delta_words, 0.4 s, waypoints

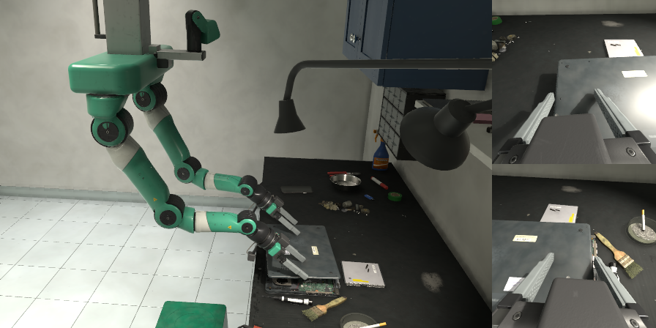R 203 823 1244, 76 65 2, -2 6 -100, 80. L 206 823 1512, 75 66 -4, 0 -6 -100, 80. Base. Camera 1652, 1 36 93, 100 -3 0

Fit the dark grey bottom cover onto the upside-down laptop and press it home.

R left 6 down 23 near 12 tipaway 1 cw 1 close 1 L right 4 down 21 near 23 tipnear 1 cw 3 B500500500
